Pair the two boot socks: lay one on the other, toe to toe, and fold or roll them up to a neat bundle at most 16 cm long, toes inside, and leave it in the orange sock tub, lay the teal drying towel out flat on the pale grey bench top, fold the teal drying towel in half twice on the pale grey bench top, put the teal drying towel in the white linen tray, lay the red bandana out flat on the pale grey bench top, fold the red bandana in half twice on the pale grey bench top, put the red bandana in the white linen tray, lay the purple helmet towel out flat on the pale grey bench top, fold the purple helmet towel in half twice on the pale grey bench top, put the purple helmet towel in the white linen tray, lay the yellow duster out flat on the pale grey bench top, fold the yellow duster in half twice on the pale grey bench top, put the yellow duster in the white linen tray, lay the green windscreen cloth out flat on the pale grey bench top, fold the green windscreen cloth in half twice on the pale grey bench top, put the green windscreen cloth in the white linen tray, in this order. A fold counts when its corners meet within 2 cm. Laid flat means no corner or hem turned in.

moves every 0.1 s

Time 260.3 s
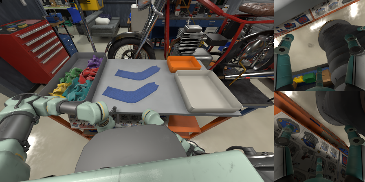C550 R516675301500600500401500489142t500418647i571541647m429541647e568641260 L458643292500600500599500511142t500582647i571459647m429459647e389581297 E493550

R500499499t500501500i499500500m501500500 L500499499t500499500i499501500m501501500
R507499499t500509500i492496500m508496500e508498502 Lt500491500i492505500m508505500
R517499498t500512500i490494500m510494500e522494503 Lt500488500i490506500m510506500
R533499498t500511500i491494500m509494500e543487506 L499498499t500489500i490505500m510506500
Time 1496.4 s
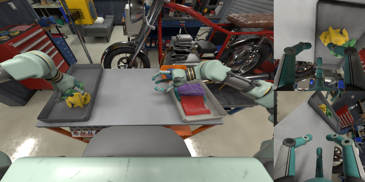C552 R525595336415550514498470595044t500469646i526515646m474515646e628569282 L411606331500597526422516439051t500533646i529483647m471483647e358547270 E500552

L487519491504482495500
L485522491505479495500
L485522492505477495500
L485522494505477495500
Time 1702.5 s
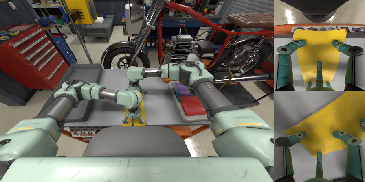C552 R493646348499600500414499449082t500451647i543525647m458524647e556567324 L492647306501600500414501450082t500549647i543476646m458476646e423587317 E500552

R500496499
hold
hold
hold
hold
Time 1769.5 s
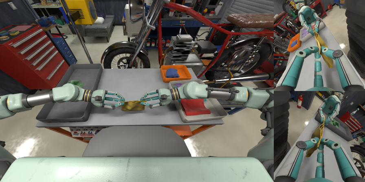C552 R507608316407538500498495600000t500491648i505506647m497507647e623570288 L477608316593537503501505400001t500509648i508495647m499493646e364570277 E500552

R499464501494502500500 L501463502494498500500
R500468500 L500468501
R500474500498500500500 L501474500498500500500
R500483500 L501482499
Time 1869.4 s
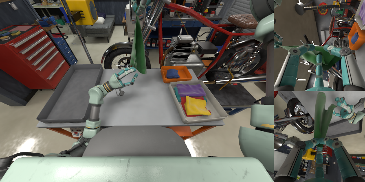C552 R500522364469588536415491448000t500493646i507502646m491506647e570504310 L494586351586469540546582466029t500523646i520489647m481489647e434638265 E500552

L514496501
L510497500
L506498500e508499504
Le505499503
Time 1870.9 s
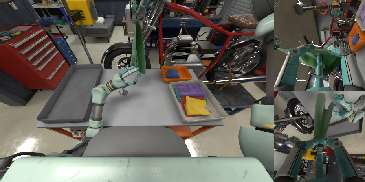C552 R500522364469588536415491448000t500493646i507502646m491506647e570504310 L498586352586469541546582466029t500523646i520489647m480489647e438638266 E500552

L504494498
L504492498
L503492498
L501492498
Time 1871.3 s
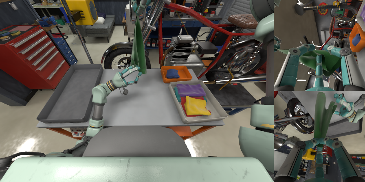C552 R500522364469588536415491448000t500493646i507502646m491506647e570504310 L499584352586469540546582466029t500523646i520489647m480489647e438638267 E500552

L500493498
hold
hold
hold
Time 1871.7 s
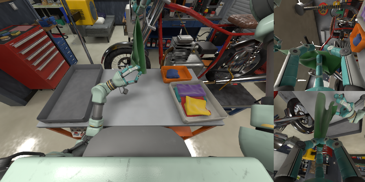C552 R500522364469588536415491448000t500493646i507502646m491506647e570504310 L499583351586469540546582466029t500523646i520489647m480489647e438637268 E500552

hold
L500498500t500497500i497502500m503502500
L499498502t500495500i495503500m505503500
L499498503
L498498504t500495500i496502500m504503500
Lt500498499i496502498m504502498
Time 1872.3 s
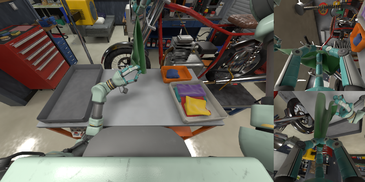C552 R500522364469588536415491448000t500493646i507502646m491506647e570504310 L498582352586469540546582466019t500518646i515491647m485491647e437637269 E500552

Lt500493497i490506495m510506495
Lt500498499i496502498m504502498
Lt500493498i491505496m509505496
Lt500490495i488507492m512507492
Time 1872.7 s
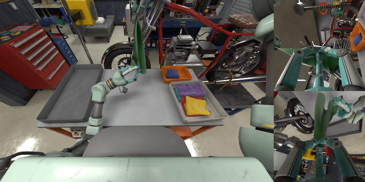C552 R500522364469588536415491448000t500493646i507502646m491506647e570504310 L498582353586469540546582466005t500513645i508495644m492495644e437637269 E500552

Li488507493m512507493
Lt500493496i491505494
Lt500492496i489506494m512507493
L500499500t500491496i489506493
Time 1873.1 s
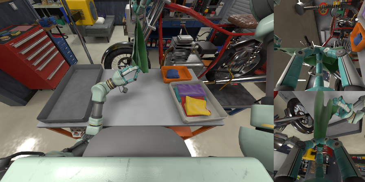C552 R500522364469588536415491448000t500493646i507502646m491506647e570504310 L498582353586469540546582466000t500510643i506497642m494496643e437637269 E500552

Lm512507492
L499498501i488506493m513507492
Lt500490495
L499498501
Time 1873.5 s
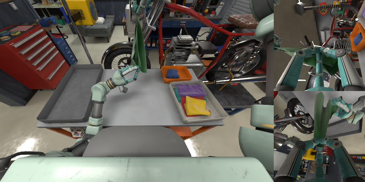C552 R500522364469588536415491448000t500493646i507502646m491506647e570504310 L498582354586469540546582466000t500510644i506497643m494496644e437637269 E500552

hold
Li488507492m514508491
hold
hold
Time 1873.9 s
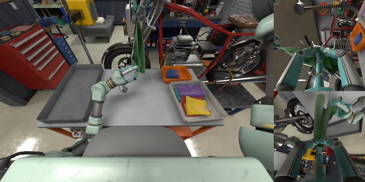C552 R500522364469588536415491448000t500493646i507502646m491506647e570504310 L498582354586469540546582466000t500510644i506497643m494497644e437636270 E500552

Lt500494500i498501501m503501500
hold
hold
hold
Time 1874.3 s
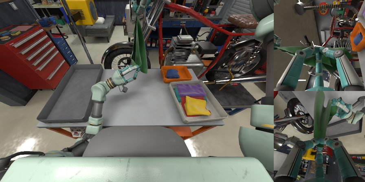C552 R500522364469588536415491448000t500493646i507502646m491506647e570504310 L498582354586469540546582466001t500509646i507496645m493495646e437636270 E500552

hold
hold
hold
hold
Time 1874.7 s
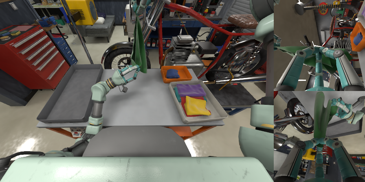C552 R500522364469588536415491448000t500493646i507502646m491506647e570504310 L498582354586469540546582466001t500508646i506496646m493494646e437636270 E500552

hold
hold
hold
hold
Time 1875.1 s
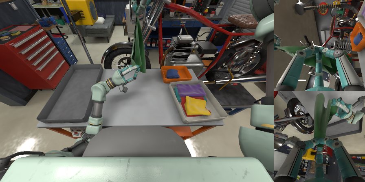C552 R500522364469588536415491448000t500493646i507502646m491506647e570504310 L498582354586469540546582466001t500508646i506496646m493494646e437636270 E500552

hold
hold
hold
hold
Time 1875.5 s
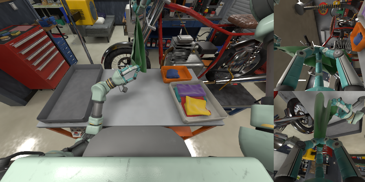C552 R500522364469588536415491448000t500493646i507502646m491506647e570504310 L498582354586469540546582466001t500508646i506496646m493494646e437636270 E500552

hold
hold
hold
hold
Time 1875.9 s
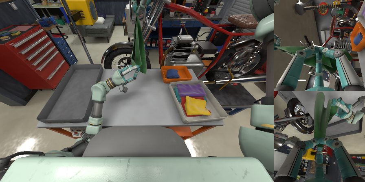C552 R500522364469588536415491448000t500493646i507502646m491506647e570504310 L498582354586469540546582466001t500509646i506496646m493494646e437636270 E500552

hold
hold
hold
hold
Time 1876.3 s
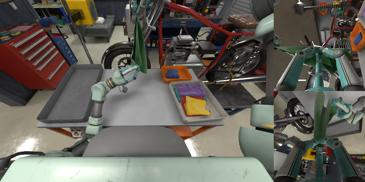C552 R500522364469588536415491448000t500493646i507502646m491506647e570504310 L498582354586469540546582466001t500509646i506496646m493494646e437636270 E500552

hold
hold
hold
hold
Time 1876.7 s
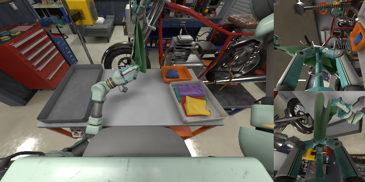C552 R500522364469588536415491448000t500493646i507502646m491506647e570504310 L498582354586469540546582466001t500508646i506496646m493494646e437636270 E500552

hold
hold
hold
hold
hold
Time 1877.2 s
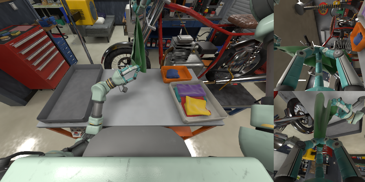C552 R500522364469588536415491448000t500493646i507502646m491506647e570504310 L498582354586469540546582466001t500508646i506496646m493494646e437636270 E500552

hold
hold
hold
R502500499500502502500 L494497499501500503500
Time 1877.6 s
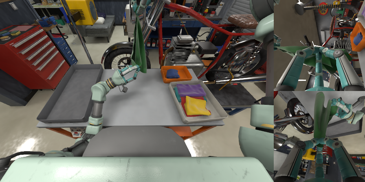C552 R500522364469588536415491448000t500493646i507502646m491506647e570504310 L498582354586469540546582466001t500508646i506496646m493494646e437636270 E500552

R505502500500504504500 L488496500502499507500
R509506501501507507500 L480493500503498511500e473492511
R512508502501510509500 L476492500504497514500e467489513
R513510502502511511500 L473489500504497516500e463486515
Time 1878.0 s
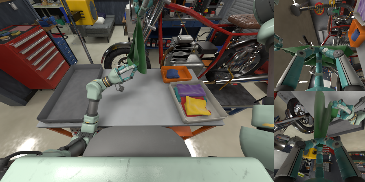C552 R502524365466586538413487453000t500493646i507502646m491506647e575507310 L493581354588476541538587469001t500508646i506496646m493494646e430635272 E500552

R514510503502512511500 L473488502504496517500e460483518
R514511503502511511500 L476487503504496518500e462480519
R514510503501511510500 L478487504505496518500
R513510503501509509500 L480486505505497517500
